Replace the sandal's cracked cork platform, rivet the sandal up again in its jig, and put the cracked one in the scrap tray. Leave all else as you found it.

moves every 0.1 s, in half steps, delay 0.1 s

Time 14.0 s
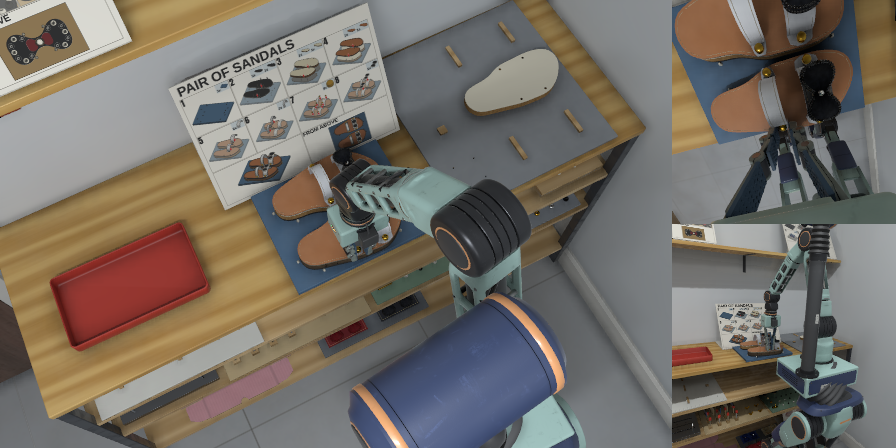C567 R497840380499600500589501545018e536706335

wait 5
R501500498
hold
hold
hold
hold
R500502500
hold
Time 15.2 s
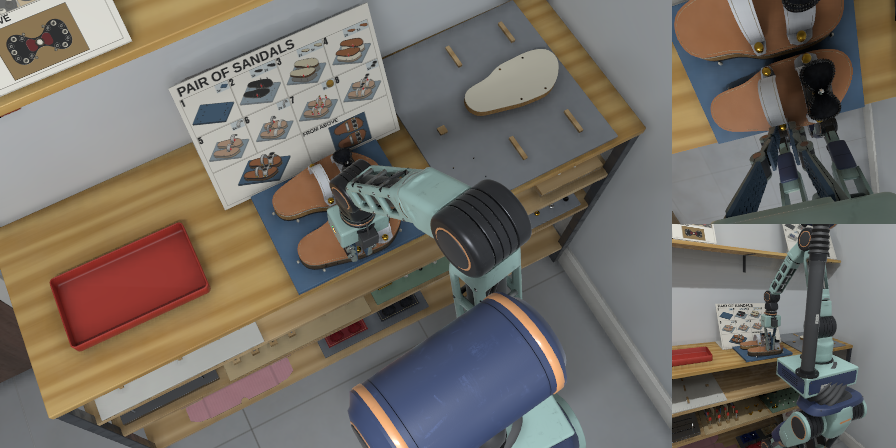C567 R497840380499600500589501545018e536705334

R498502499
R498502499
R500504500
R500504500
R500500500
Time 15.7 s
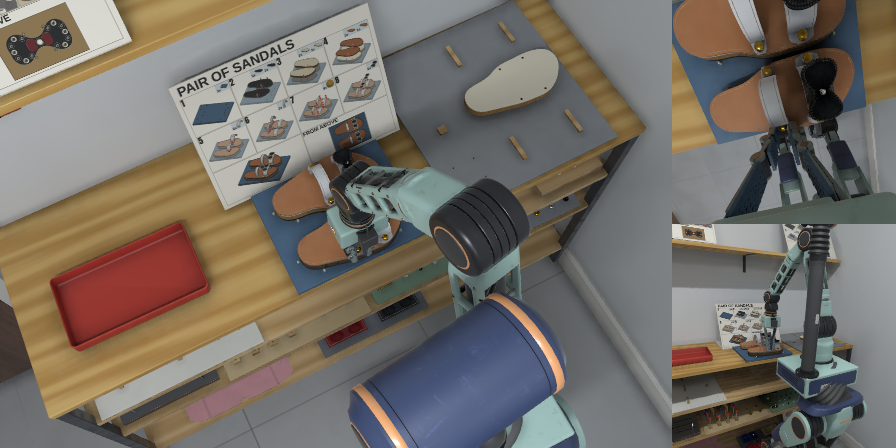C567 R497840380499600500589501545018e536706335

hold
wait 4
R500500500500500500491
R501500498
R504500498
hold
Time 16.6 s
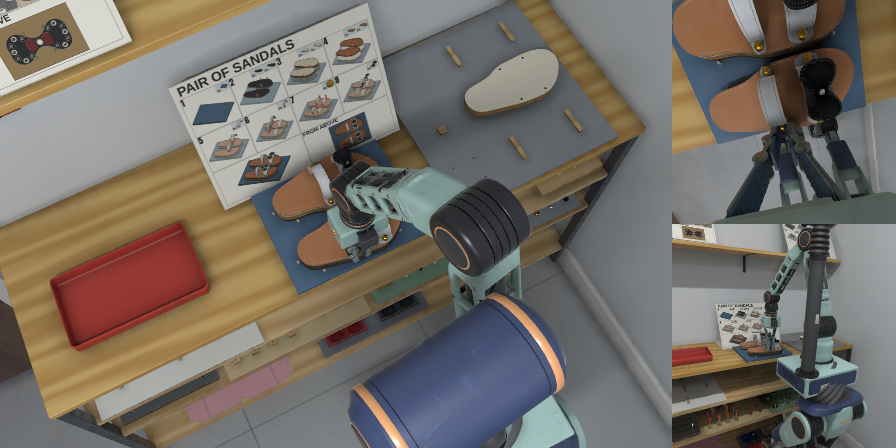C567 R497840380499600500589501545013e536706335

hold
R501500498500500500496
hold
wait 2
R501502498501500496500
R501504498502500494500
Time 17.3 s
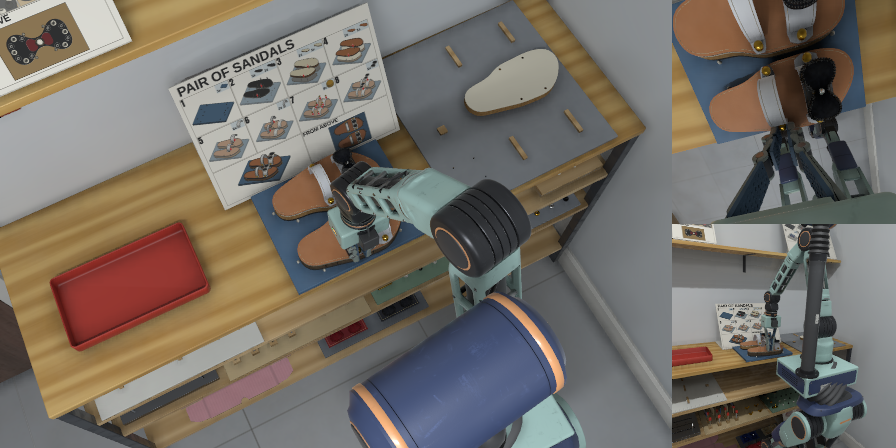C567 R498840380499600500589501545012e536705334

R501506498502500494500
R501504498503500492500
R501504498503500492500
R501504498502500494500
hold
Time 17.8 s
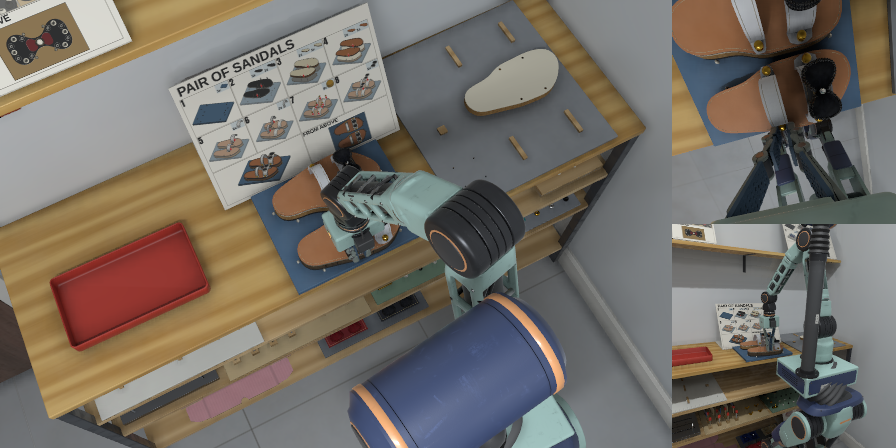C567 R497840380504600503589495545012e534706334

hold
hold
R501504498502502494500
R501504498503502492500
R501506498503500492500
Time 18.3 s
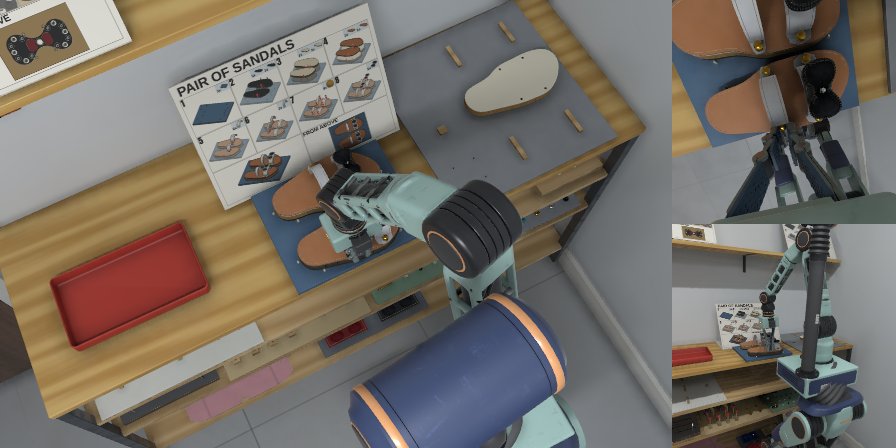C567 R497840380507600504589492545012e533706334

R501506498502500494500
R501504498503500492500
R501504498503500492500
hold
hold
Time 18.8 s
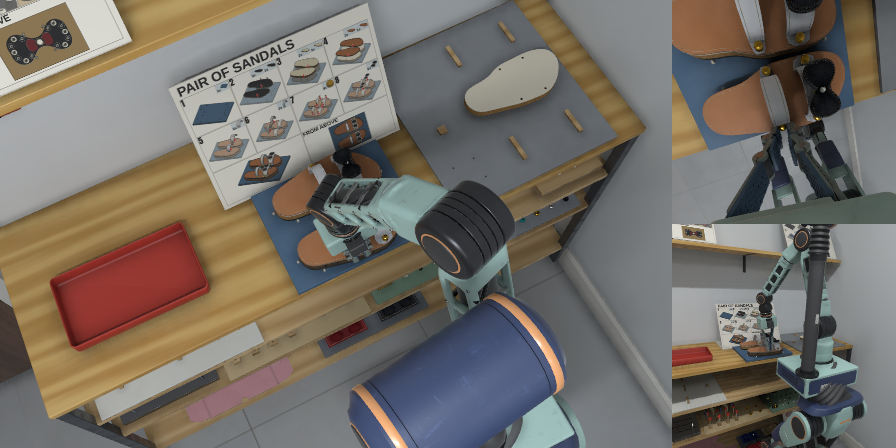C567 R497840379512599507589486544012e531706334

R500504500499500497492
R500504500501500496500
R501504498502500494500
R501504498503500492500
R501504498503500492500
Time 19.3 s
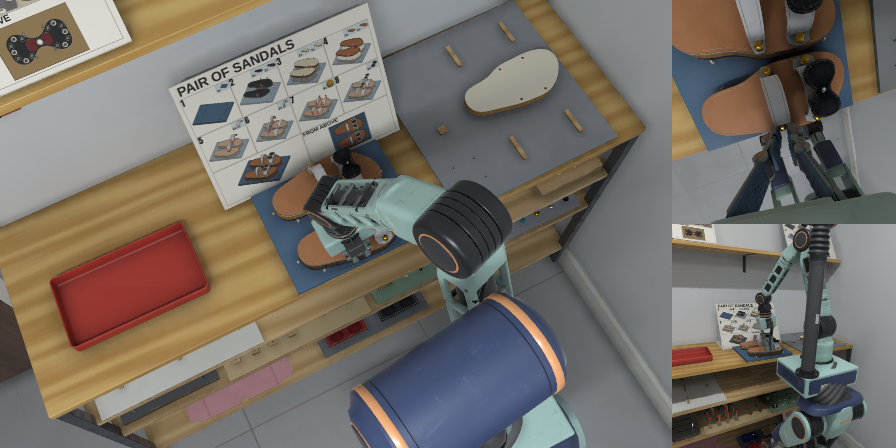C567 R497840379514599508588484544012e531706335

R501504498503500492500
R501504498503500492500
R498506499503500492500
R501506498
hold
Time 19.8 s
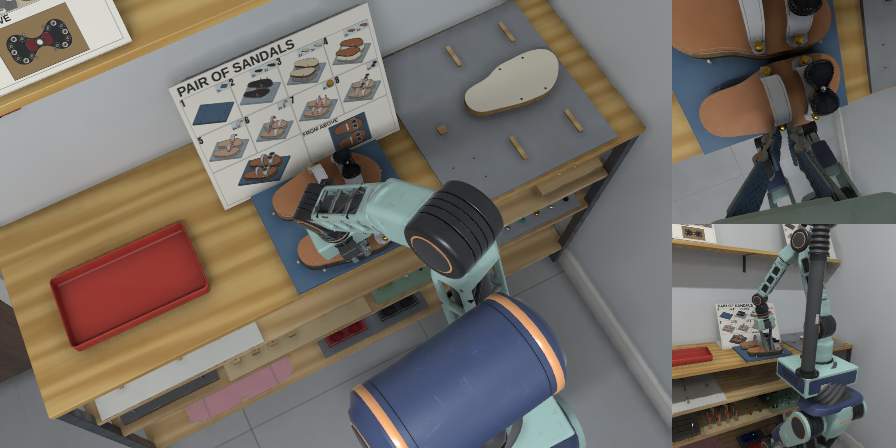C567 R497840379520597511587477544012e528707335

hold
R502504501494500505500
R503504502492500512500
R504502501493500514500
R502500501492500512500
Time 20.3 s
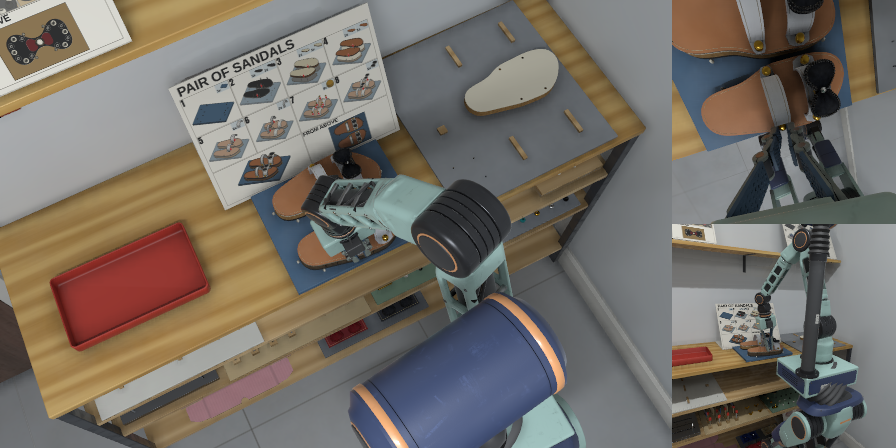C567 R497840379513599507588485545012e530707335

R502498501492500512500
R502496501493502514500
R502494501493502514500
R503494502494500513500
R502492501
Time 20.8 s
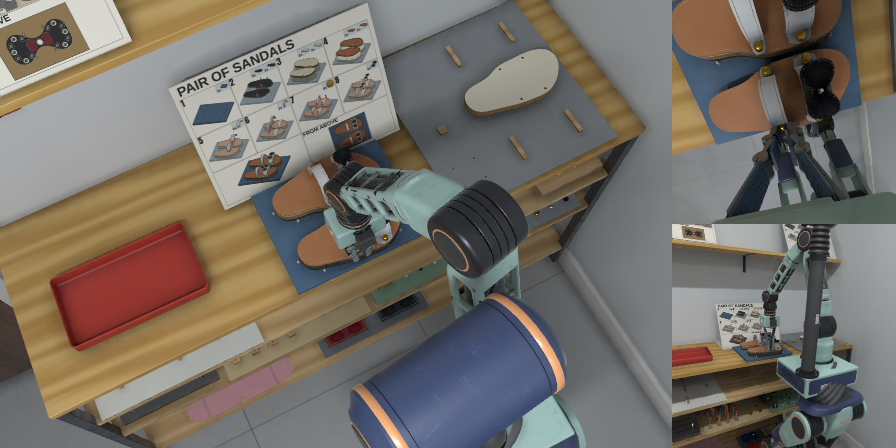C567 R497839380501600500590499545012e535706334

R501490498
R500490500500500500500
R500490500
hold
hold
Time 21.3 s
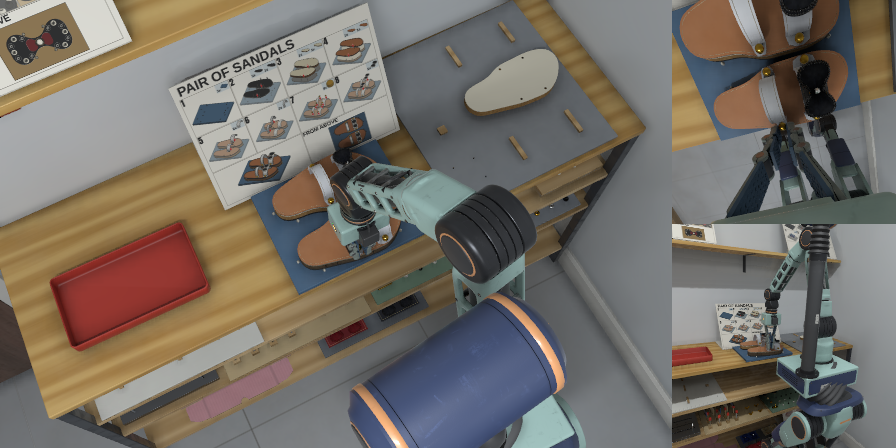C567 R498837380499600499589501545012e537705332

hold
hold
hold
R501500503
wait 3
R502484501
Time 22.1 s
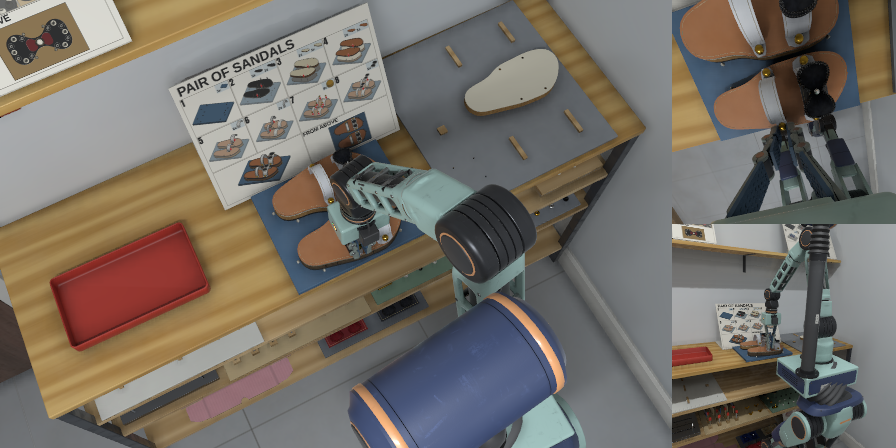C567 R498837380499600499589501545012e537705332

R506466502
R517454507
R529452515
R545466526
R557484537
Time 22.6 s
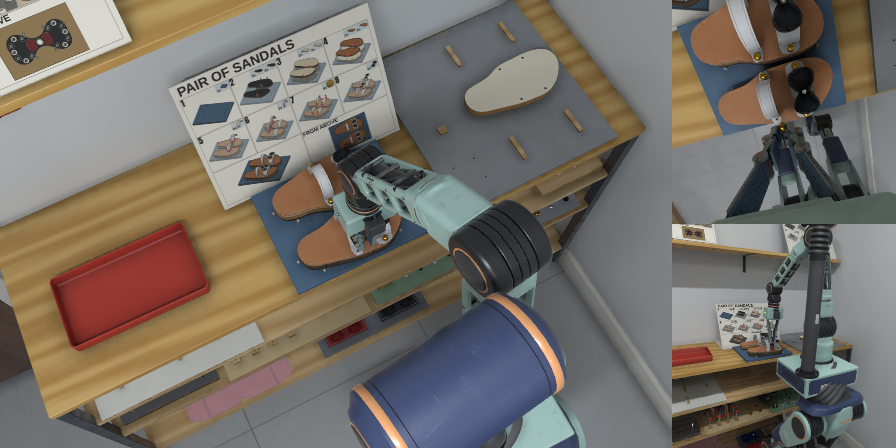C567 R501828382499600499589501545012e541703326

R561498542
R563504543
R562506544
R559504548
R559504548
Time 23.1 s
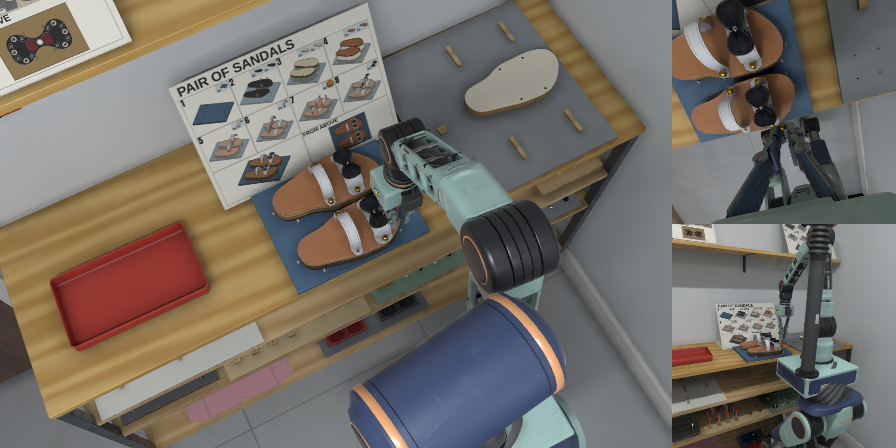C567 R518826393498600499589502545012e544703328

R561502549
R563504546
R563508546
R560520543
R556530543
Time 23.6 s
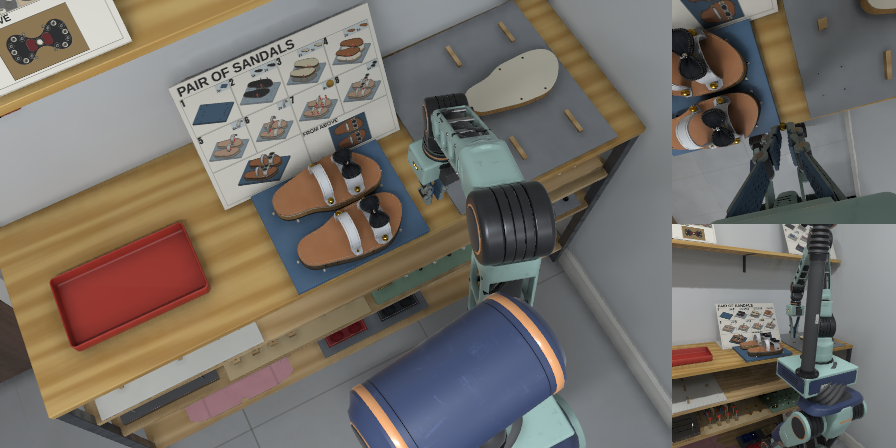C567 R535828405499600499589502545012e545705337

R556532543
R557532544
R547536534
R535544524
R521546512
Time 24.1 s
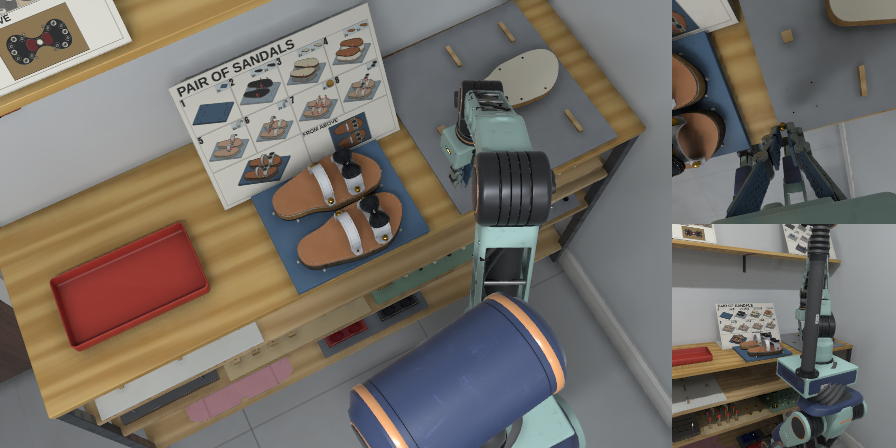C567 R550837417499600498589502545012e547710351

R511538505
R504522501
hold
hold
hold
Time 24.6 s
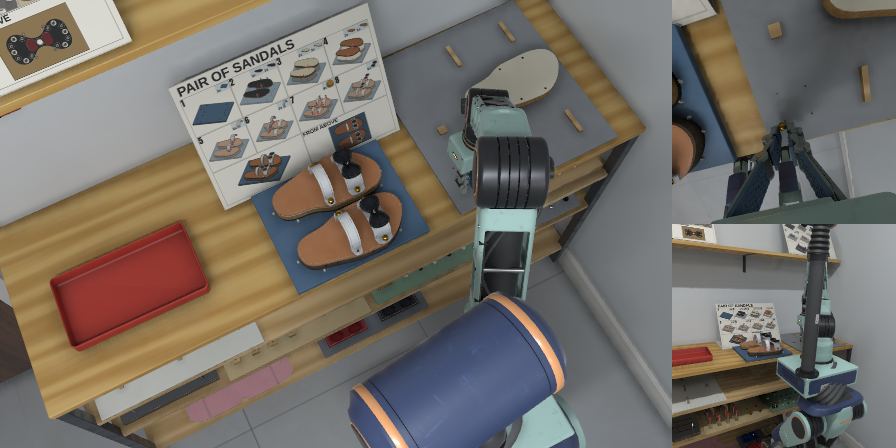C567 R553845418499600499589501545012e548713357

R502502501
R503504502
R505508503
R505510503
R503508502
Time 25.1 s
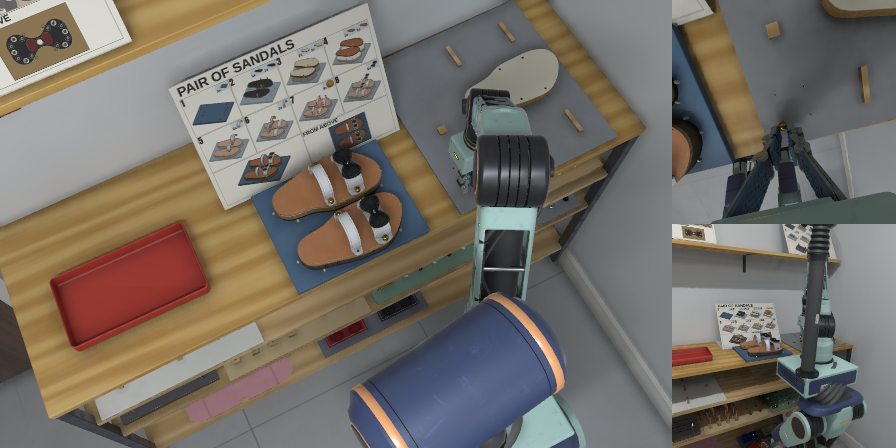C567 R554846419499600499589501545012e548714358

R503506499
R503504499
hold
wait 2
R497502501
R496506502
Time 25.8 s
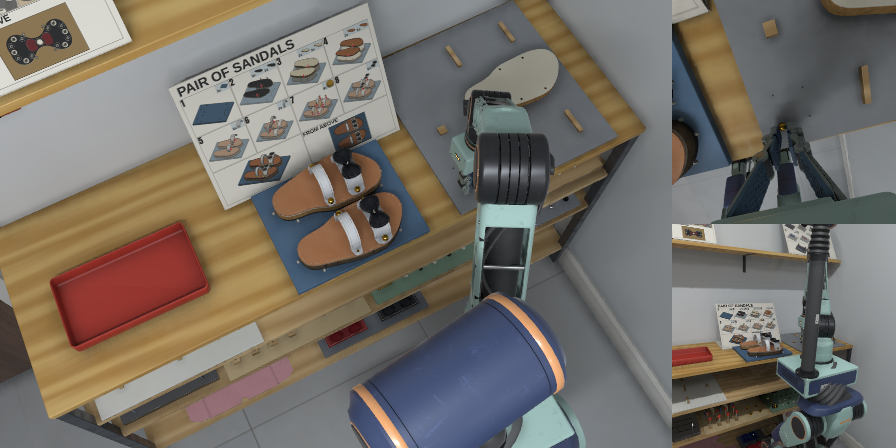C567 R555847419499600499589501545012e548714359

hold
hold
hold
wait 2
R501502498
R498504499
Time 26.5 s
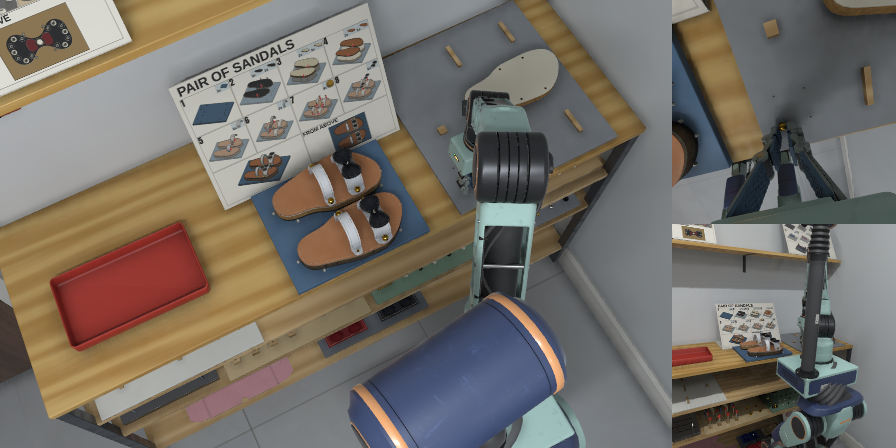C567 R554848419499600499589501545012e548715359

R498504499
R500504500
R502504501
R502504501
R500504500
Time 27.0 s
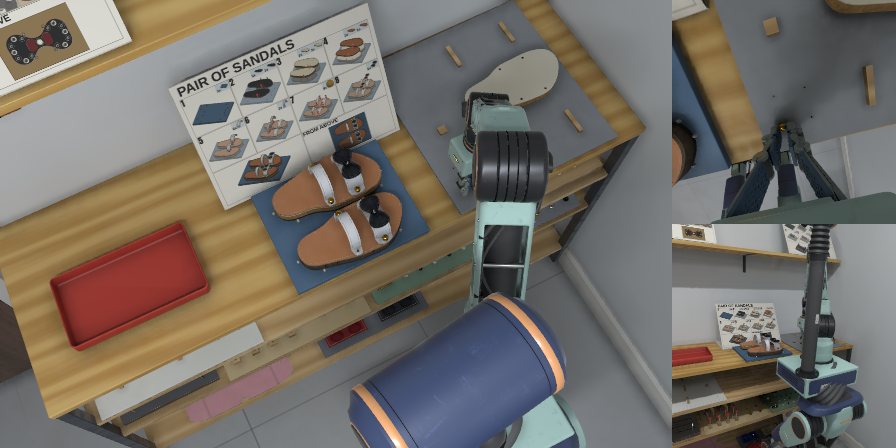C567 R554849419499600499589501545012e548715360

R498504499
R499504497
hold
hold
hold
